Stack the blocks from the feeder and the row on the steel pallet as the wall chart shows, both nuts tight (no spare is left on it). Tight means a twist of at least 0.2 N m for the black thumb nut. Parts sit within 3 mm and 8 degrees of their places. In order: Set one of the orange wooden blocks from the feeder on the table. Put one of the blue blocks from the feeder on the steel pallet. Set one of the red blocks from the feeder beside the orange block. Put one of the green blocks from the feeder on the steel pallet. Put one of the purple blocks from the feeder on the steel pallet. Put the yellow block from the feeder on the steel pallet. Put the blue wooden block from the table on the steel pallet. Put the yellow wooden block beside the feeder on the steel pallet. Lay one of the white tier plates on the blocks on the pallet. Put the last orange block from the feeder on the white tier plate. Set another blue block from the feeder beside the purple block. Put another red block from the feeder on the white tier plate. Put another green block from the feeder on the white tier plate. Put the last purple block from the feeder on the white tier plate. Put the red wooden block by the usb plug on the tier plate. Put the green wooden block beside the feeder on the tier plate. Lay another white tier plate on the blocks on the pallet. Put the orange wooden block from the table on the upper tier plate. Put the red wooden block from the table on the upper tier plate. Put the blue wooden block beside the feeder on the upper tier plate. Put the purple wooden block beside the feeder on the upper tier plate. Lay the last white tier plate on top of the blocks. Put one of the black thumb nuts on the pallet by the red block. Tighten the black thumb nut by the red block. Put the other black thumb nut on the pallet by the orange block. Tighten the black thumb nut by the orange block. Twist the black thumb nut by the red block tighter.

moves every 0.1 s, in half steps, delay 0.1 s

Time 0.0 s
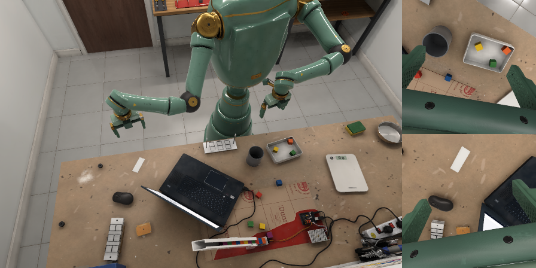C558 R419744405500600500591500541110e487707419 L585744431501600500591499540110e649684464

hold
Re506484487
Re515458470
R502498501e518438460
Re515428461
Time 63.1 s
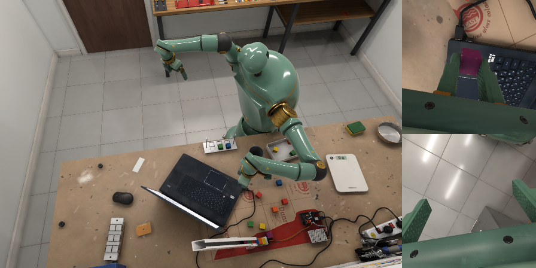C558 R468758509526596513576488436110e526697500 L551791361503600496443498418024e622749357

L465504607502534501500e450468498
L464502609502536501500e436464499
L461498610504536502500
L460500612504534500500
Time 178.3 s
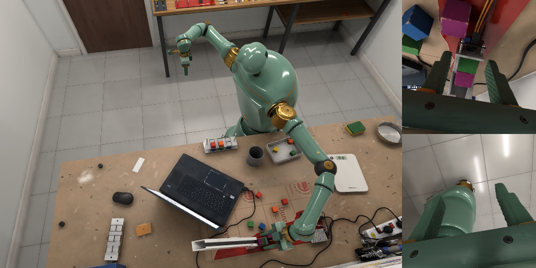C558 R475786547500600500484500599068e507753608 L569811296439579490515500401046e638758363

hold
hold
L502498501500498500460
L502498501500500500460
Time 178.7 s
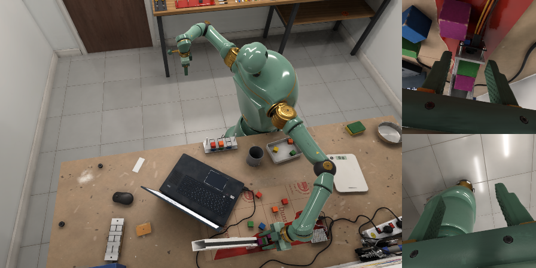C558 R475786547500600500484500599068e507753608 L568812295439579490515499401046e637758363

L500498500500500500460
L500500500
hold
hold
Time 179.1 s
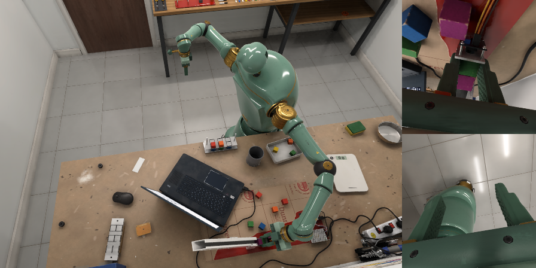C558 R475786547500600500484500599068e507753608 L568812296439579490515499401024e637758363

L504492502500500496500
L508486502503500486500
L505486503507500463500
L501490503510500440500
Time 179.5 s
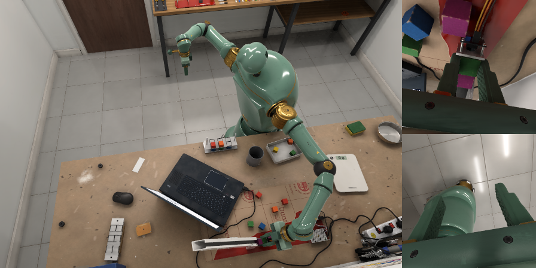C558 R475786547500600500484500599068e507753608 L569810296445583491515500401024e637758363

L500494500510500429500
L501494498510500427500e377474468
L501494498509500424500
L504490500508500430500
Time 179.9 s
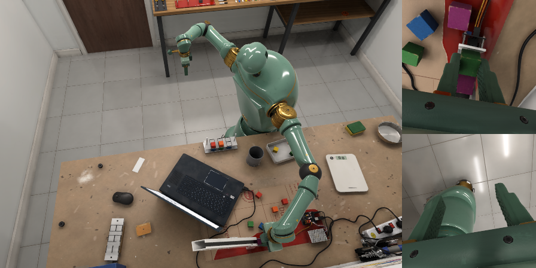C558 R475786547500600500484500599068e507753608 L569809296492600499515500401024e618754357

L513480504506500456500
L526466506502500483500
L535458506498500508500
L533460505497500521500
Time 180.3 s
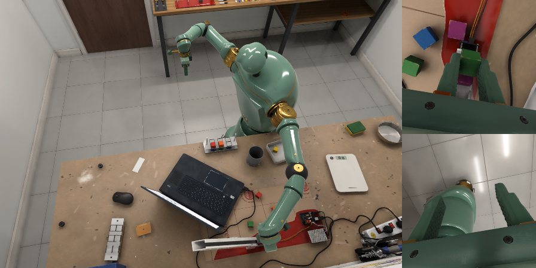C558 R475786547500600500484500599068e507753608 L573804296517598502515499401024e602751356

L521474503498500517500
hold
hold
hold
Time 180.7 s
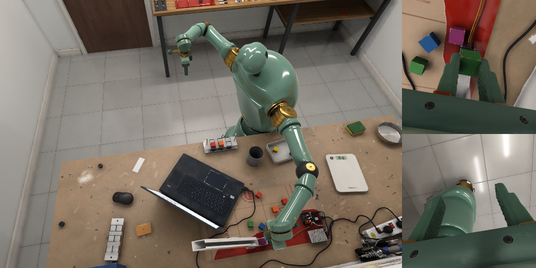C558 R475786547500600500484500599068e507753608 L576800297508600500515499401024e613750356

hold
hold
L495478511500506500500
L488456530500514500500
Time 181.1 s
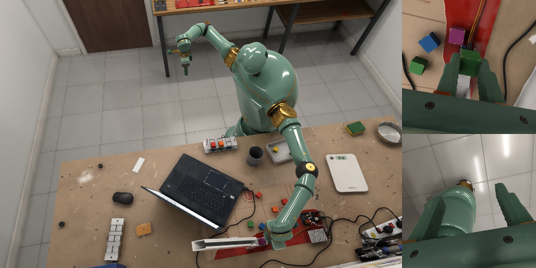C558 R475786547500600500484500599068e507753608 L576799297508600500514499401024e612750356

L477452560499524502500
L465462585501530503500
L457476599502534501500
L455486605504534500500
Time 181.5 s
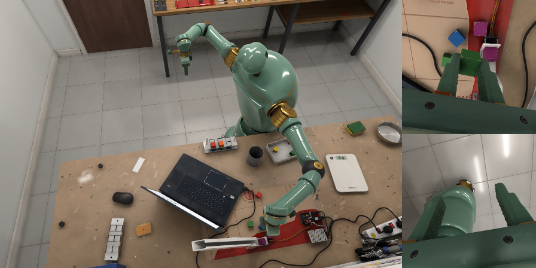C558 R475786547500600500484500599068e507753608 L570791311507600497496498400024e620750357

L457492606504534500500
L456494608504534502500
L452494610504536502500
L450494609504536502500
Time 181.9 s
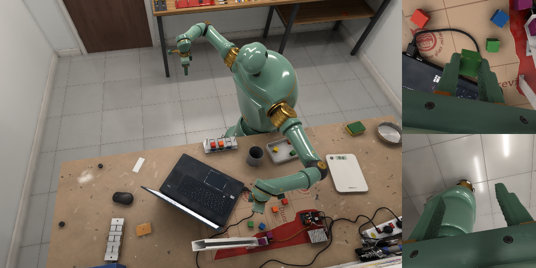C558 R475786547500600500484500599068e507753608 L561789333506600497472498404024e624751358

L450498609504534502500e479482497
L451500608504534502500e471480495
L453498608504534502500e463480493
L454496607502534501500e456480494
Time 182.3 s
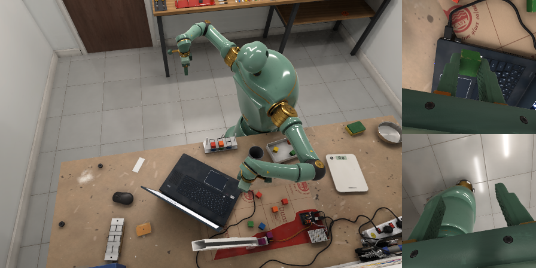C558 R475786547500600500484500599068e508752608 L550788355504600496449499414024e620748358

L452494606502536501500e446476496
L455496605504536502500e438474498
L455498605504534502500e432472502
L452498606504534502500
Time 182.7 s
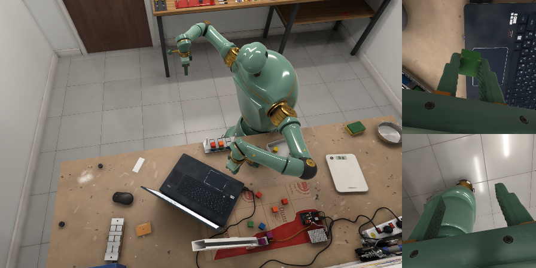C558 R475786547500600500484500599068e507753608 L540788377502600496429499430024e609743357

L449496607504536502500
L449494607504536502500
L449494607504534502500
L451496608504534502500
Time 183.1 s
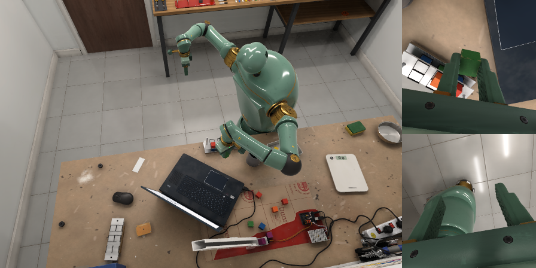C558 R475786547500600500484500599068e507753608 L529787399501600497413499450024e591737359

L452502610504536500500
L456510608504534500500
L459524596504532502500
L465538579504528502500
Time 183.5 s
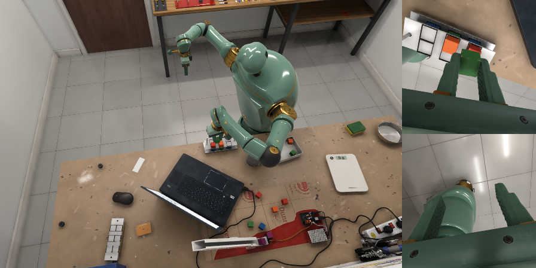C558 R475786547500600500484500599068e507753608 L519788421500600498404500473024e570734367

L478552549502520501500
L489562522502510501500
L497560505
L500546500
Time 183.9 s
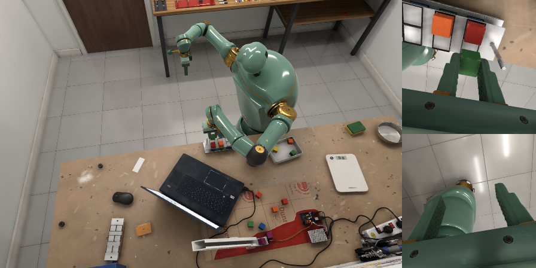C558 R475786547500600500484500599068e507753608 L515799429500600499401500484024e558741372

L502524501
hold
hold
hold
hold
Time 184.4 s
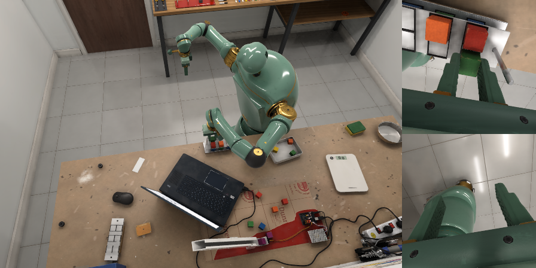C558 R475786547500600500484500599068e507753608 L515804429499600500401499484024e558745371

L500506500
L498512499500502500500
L498512499
L500508500
L502508501
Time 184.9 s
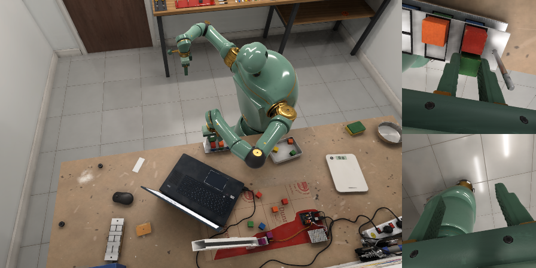C558 R475786547500600500484500599068e507753608 L515806429500600500401500485024e558747371

L502510501
hold
hold
L502504501500500500514
